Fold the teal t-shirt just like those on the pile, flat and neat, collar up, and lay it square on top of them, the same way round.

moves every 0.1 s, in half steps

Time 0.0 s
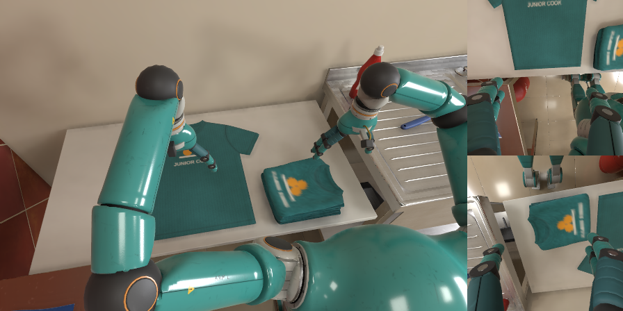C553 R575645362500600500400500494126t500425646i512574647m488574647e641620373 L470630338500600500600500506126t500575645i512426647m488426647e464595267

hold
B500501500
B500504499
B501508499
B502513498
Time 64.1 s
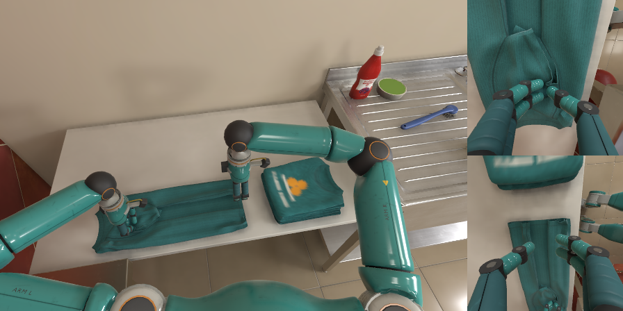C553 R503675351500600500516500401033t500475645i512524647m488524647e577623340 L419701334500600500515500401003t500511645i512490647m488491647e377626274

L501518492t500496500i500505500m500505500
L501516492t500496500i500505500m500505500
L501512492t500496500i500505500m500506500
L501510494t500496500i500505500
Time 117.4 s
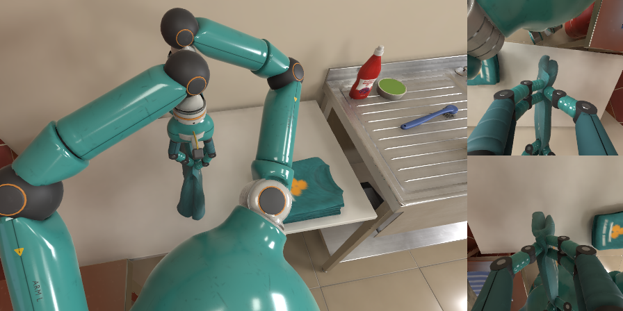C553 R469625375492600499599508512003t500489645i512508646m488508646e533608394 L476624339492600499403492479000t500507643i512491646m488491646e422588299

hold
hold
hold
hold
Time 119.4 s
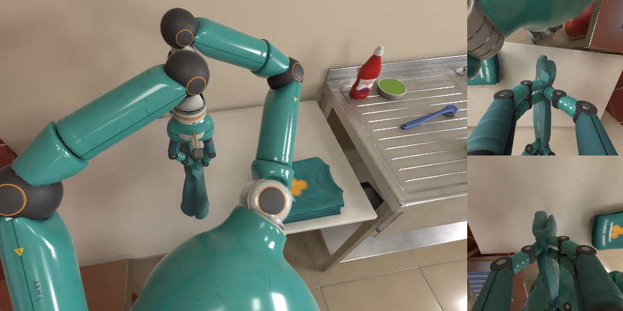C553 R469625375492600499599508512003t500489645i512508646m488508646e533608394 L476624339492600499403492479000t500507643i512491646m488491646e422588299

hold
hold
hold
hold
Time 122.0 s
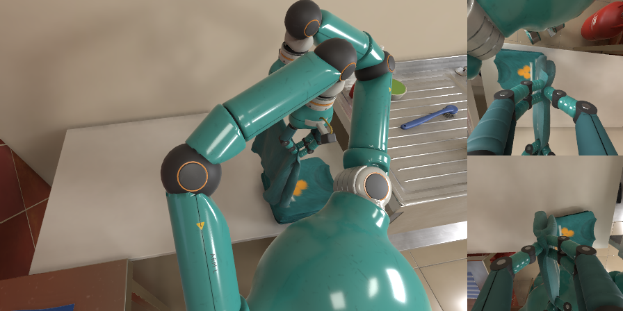C553 R532625384492600499599508512003t500489645i512508646m488508646e595608403 L539624348492600499403492479000t500507643i512491646m488491646e485588308

B480474500
B483477500
B486481500
B489486500
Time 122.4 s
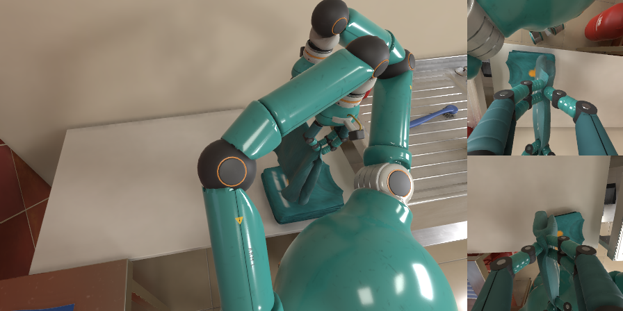C553 R545625386492600499599508512003t500489645i512508646m488508646e608608405 L552624350492600499403492479000t500507643i512491646m488491646e497588310

B493491500
B496495500
hold
hold
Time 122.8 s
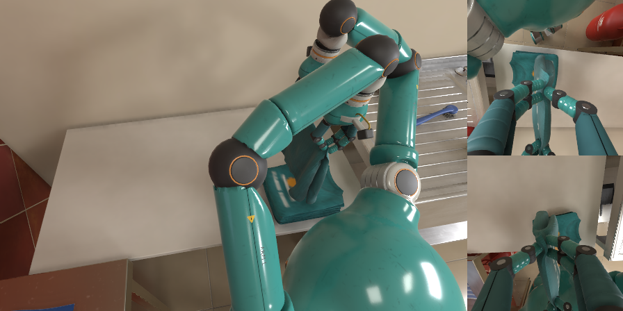C553 R548625386492600499599508512003t500489645i512508646m488508646e612608406 L555624350492600499403492479000t500507643i512491646m488491646e501588310

B499499500
B498498500
B498497500
B497496500
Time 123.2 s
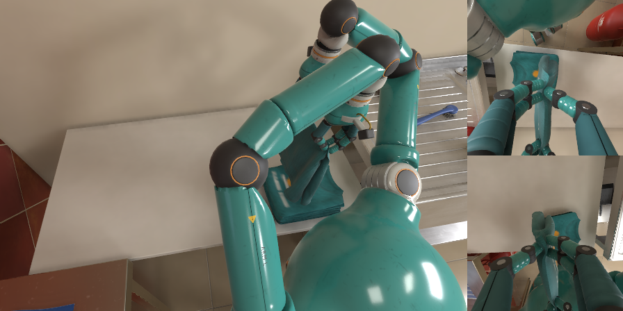C553 R549625386492600499599508512003t500489645i512508646m488508646e613608406 L556624350492600499403492479000t500507643i512491646m488491646e502588310

B497495500
B496495500
B496494500
B495494500
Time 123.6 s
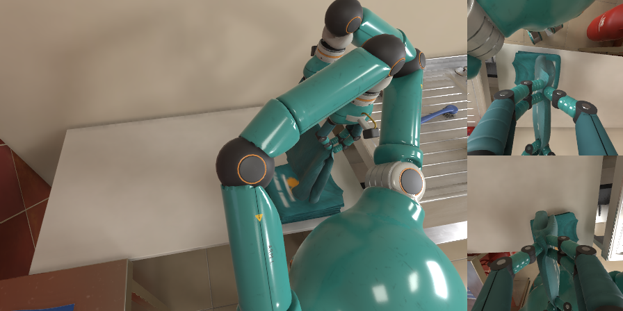C553 R551625387492600499599508512003t500489645i512508646m488508646e615608406 L558624351492600499403492479000t500507643i512491646m488491646e504588311

B495494500
B495493500
B495493500
B494492500
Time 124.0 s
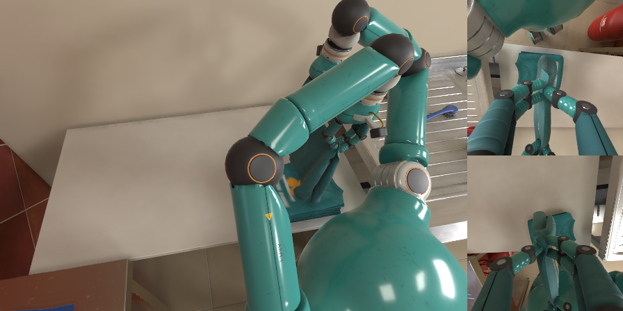C553 R555625387492600499599508512003t500489645i512508646m488508646e619608407 L562624351492600499403492479000t500507643i512491646m488491646e508588311

B494492500
B494492500
B494492500
B493492500
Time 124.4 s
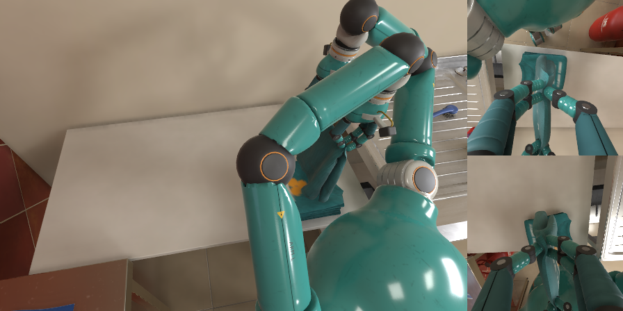C553 R560625388492600499599508512003t500489645i512508646m488508646e624608407 L567624352492600499403492479000t500507643i512491646m488491646e513588312

B493491500
B494491500
B494492500
B494492500
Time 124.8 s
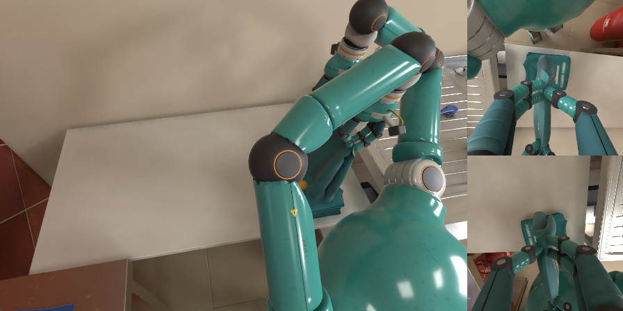C553 R564625389492600499599508512003t500489645i512508646m488508646e628608408 L571625353492600499403492479000t500507643i512491646m488491646e517588312

B494492500
B494493500
B495493500
B495493500
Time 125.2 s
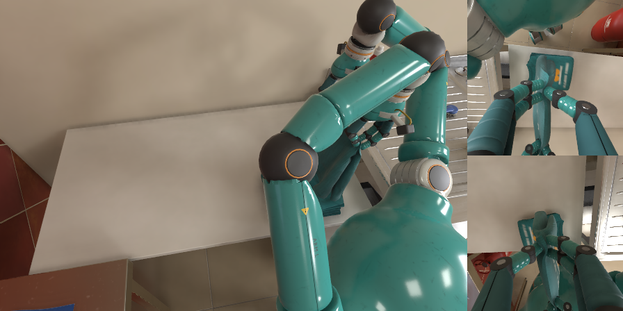C553 R569625389492600499599508512003t500489645i512508646m488508646e632608409 L576624353492600499403492479000t500507643i512491646m488491646e521588313

B495493500
B495494500
B496495500
B497496500
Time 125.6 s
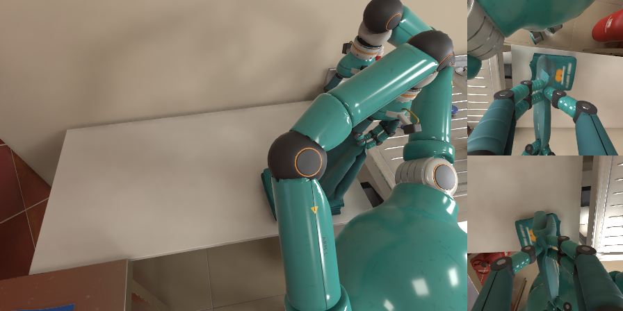C553 R572625389492600499599508512003t500489645i512508646m488508646e636608409 L579624354492600499403492479000t500507643i512491646m488491646e525588313

B497496500
B497496500
hold
B499498500
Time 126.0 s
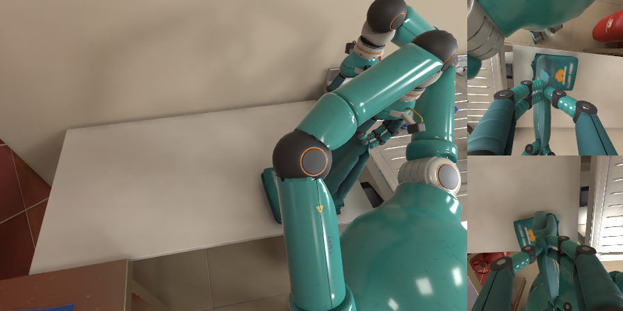C553 R574625390492600499599508512003t500489645i512508646m488508646e638608409 L581624354492600499403492479000t500507643i512491646m488491646e527588314

hold
hold
hold
hold
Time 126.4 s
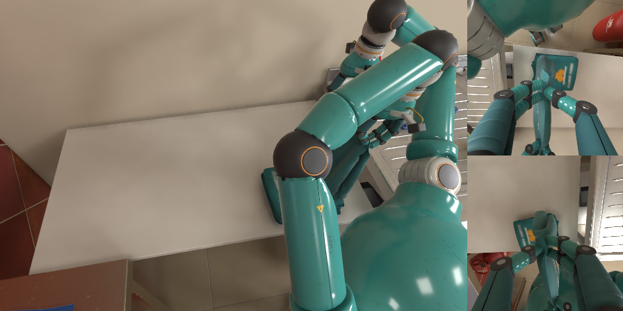C553 R574625390492600499599508512003t500489645i512508646m488508646e638608410 L581624354492600499403492479000t500507643i512491646m488491646e527588314

hold
hold
hold
hold
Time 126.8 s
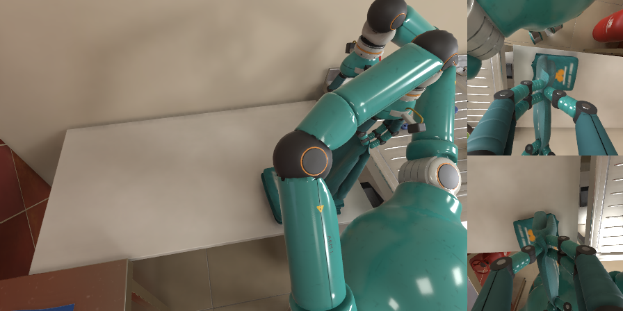C553 R574625390492600499599508512003t500489645i512508646m488508646e638608410 L581624354492600499403492479000t500507643i512491646m488491646e527588314

hold
hold
hold
hold
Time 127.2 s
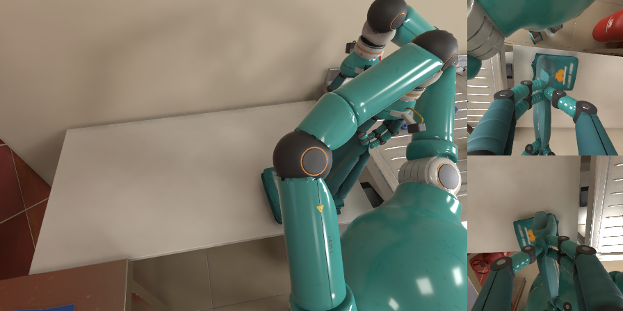C553 R574625390492600499599508512003t500489645i512508646m488508646e638608410 L581624354492600499403492479000t500507643i512491646m488491646e527588314

hold
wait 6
R512500501 L514500503
R526502503500502500500e529500493 L529500505
R533502505e537500490 L535500505
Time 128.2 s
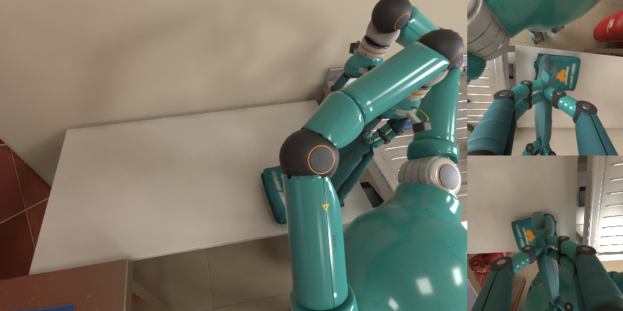C553 R578625390492600499599508511003t500489645i512508646m488508646e641608409 L585624355492600499403492479000t500507643i512491646m488491646e530588315

R531500505500502500500e533498489 L533502505
R527502505e531502491 L529504505
R527502505500502500500e529504491 L528504503
R526502503e529504491 L528504503
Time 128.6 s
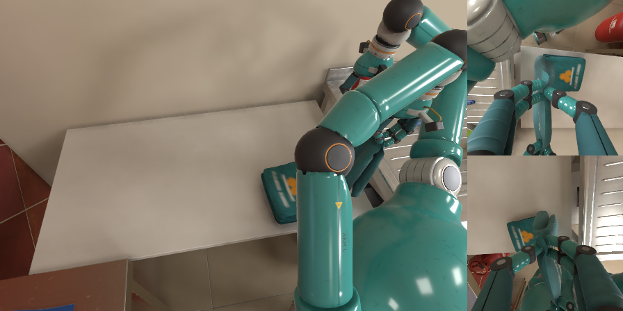C553 R584626391492600499599508509003t500489645i512508646m488508646e648608407 L592625356492600499403492479000t500507643i512491646m488491646e537588316

R526502503500502500500e527502489 L528504503
R526504503500504500500e527502489 L529504505
R526506503e529508491 L527506505
R526514503500502500500e527514493 L527514505
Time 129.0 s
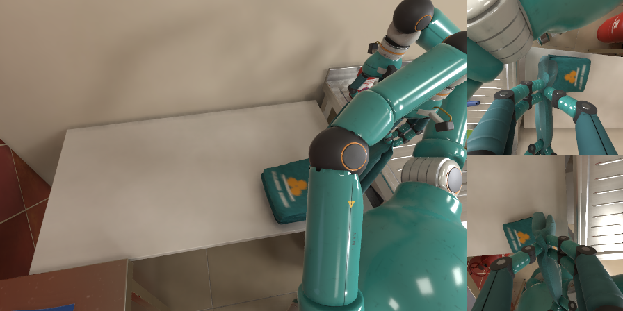C553 R590627392491600499599509507003t500489645i512508646m488508646e655610405 L598627357492600499403492479000t500507643i512491646m488491646e543589317

R529522505500502498500e530520495 L527524505
R525530506500502498500e526522495 L522532504
R515536505500504498500e520522498 L514536503500500498500
R500538500501504494500e504514504 L500540500499500494500
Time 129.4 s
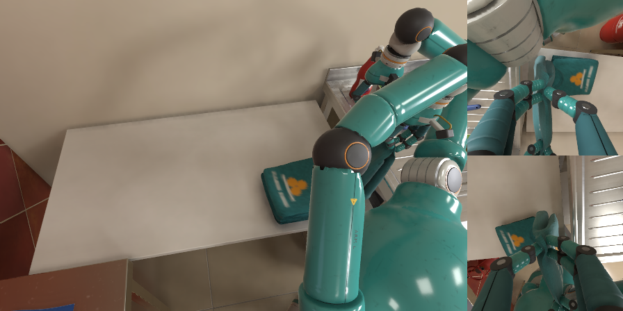C553 R594635393494600500600506505003t500489645i512508646m488508646e660615404 L602635358494600499402494479000t500507643i512491646m488491646e543593319

R486538497501502492500e489504509 L486538497501500492500
R473534495501500490500 L473534495503500490500
R467526493501502492500 L467526493503500492500
R461520492499502494500 L459520490501500492500
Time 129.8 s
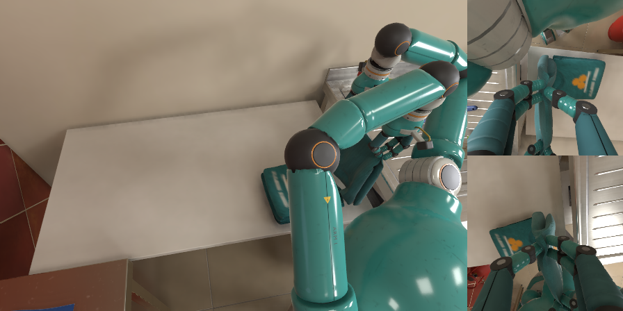C553 R588641392500600500600500504002t500489645i512508646m488508646e656614406 L596641356500600501402500479000t500507643i512491646m488491646e534594320

R455516488499500494500 L453514489499500492500
R451514489501500492500 L451514489501500494500
R451516491501502494500 L451516489501500494500
R457520492499502494500 L455518488501500494500
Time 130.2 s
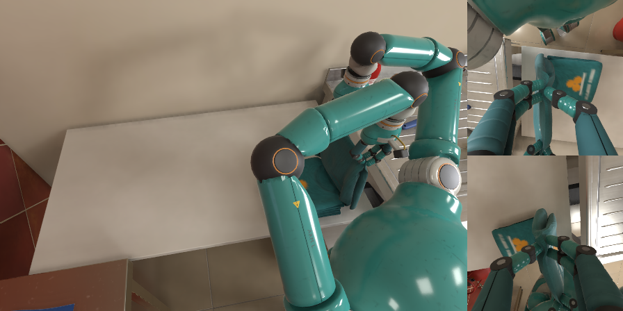C553 R578645390505600501600495503002t500489645i512508646m488508646e644610409 L585645354505600502402506479000t500507643i512491646m488491646e519597319

R461524492499502494500 L459522490501500494500
R463526492499500494500e456490504 L463524492499500494500
R463528492501500494500e456490502 L463526494499500494500
R463530492501502494500e454494505 L465530493501502494500e452518485
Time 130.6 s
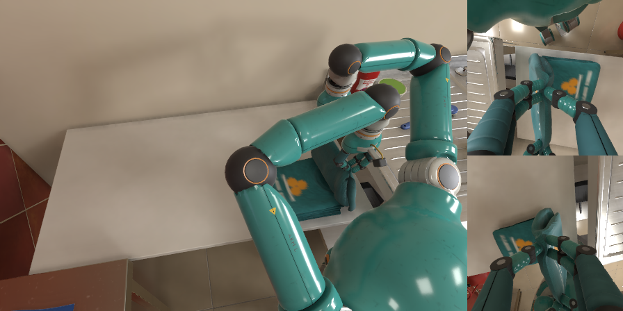C553 R570651388511599501599489503002t500489645i512508646m488508646e634608410 L577650352510599503403510479000t500507643i512491646m488491646e507602317

R465530491499502494500 L467532491501502492500
R467532493499500494500 L467532491501500492500
R469534495499500494500 L467532493501498494500
R471532495499502494500 L469530493499500494500
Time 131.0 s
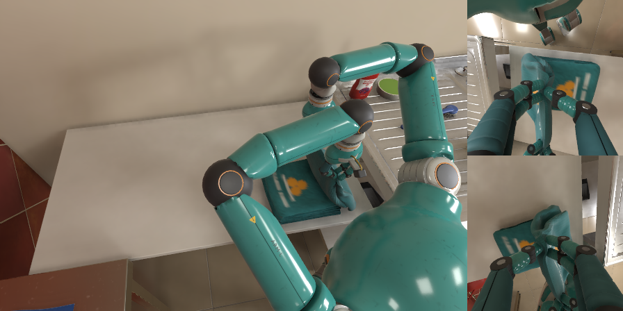C553 R563658386516599500599484502002t500489645i512508646m488508646e624609412 L570657350516599504404516479000t500507643i512491646m488491646e497607313

R471530495501502494500e462496498 L473530495499500494500
R471530495502500496500e463494496 L474528497502500496500
R473528495500500496500e464500498 L471526495502500496500
R476526496499500494500e464504498 L473526495501500494500
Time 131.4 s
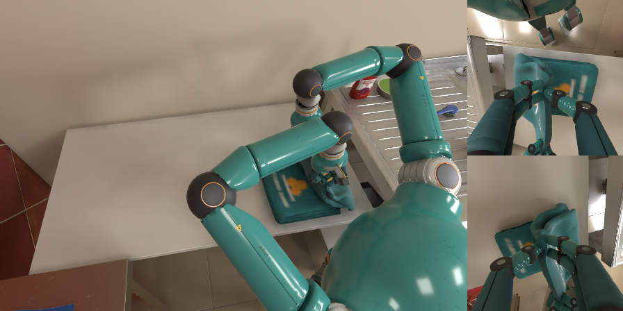C553 R557664385520598500598480501002t500489645i512508646m488508646e615609411 L564664349520598505404520479000t500507643i512491646m488491646e489612310

R476526496501500494500 L476526496501500494500
R475524494501500494500 L478526496501500494500
R477522494499500494500 L479524494501500494500
R480522496499500494500 L479522494501500494500
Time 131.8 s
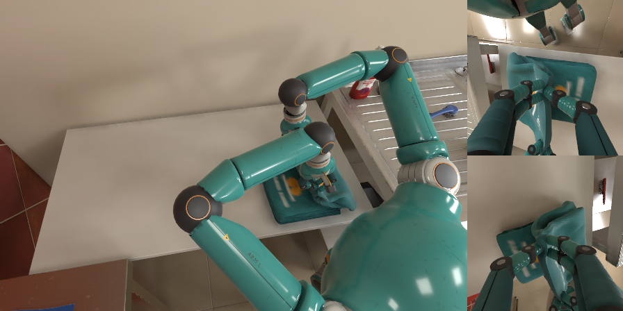C553 R551670384525597501597475502002t500489644i512508646m488508646e607610411 L559669348524597506405525480000t500507643i512491646m488491646e482619306

R480520496499500494500 L480522496501500494500
R480520496499500494500 L480522496501500494500e478516480
R480520496502500496500 L481522496501500494500
R481520496502500496500 L481520496
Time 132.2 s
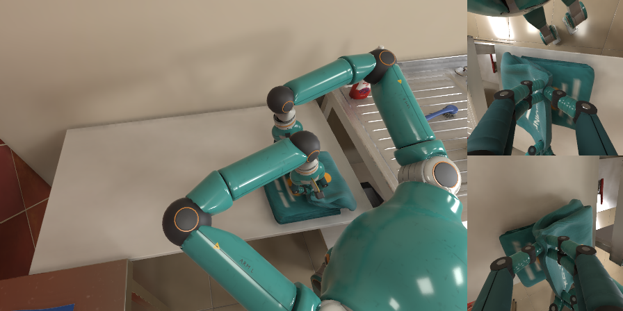C553 R547674383529596501596471502002t500489644i512508646m488508646e600612410 L555674347529596507407530480000t500507643i512491646m488491646e477623302

R484520498500500496500 L483520496500500496500
R490510499500500498500 L492510499
hold
L500500500
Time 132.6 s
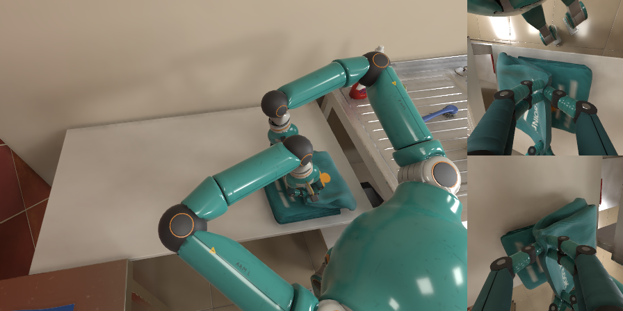C553 R545676383531595501595469502002t500489644i512508646m488508646e596613409 L553676347530595507407531480000t500507643i512491646m488491646e475626300

hold
hold
hold
L498498500
hold
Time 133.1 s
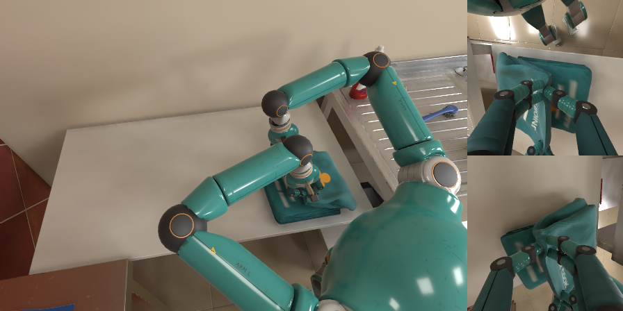C553 R545676383531595501595469502002t500489644i512508646m488508646e597613409 L553676347530595507407531480000t500506643i512492646m488491646e475626300

hold
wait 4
R498502500500500498500
R494504499 L494504499502500498500
R488508497500500496500 L488508497502500496500
